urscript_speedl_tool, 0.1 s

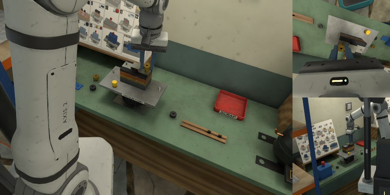R 37 453 584, 0 100 0, -100 0 7, 23. Base. Camera 648, 5 72 69, 100 -8 0

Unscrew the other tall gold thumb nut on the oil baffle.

speedl(in_tool([0.000, 0.000, 0.000, 0.00, 0.00, -2.14]), a=5)
rq_move(214)
set_base([0.000, 0.000, 0.00])
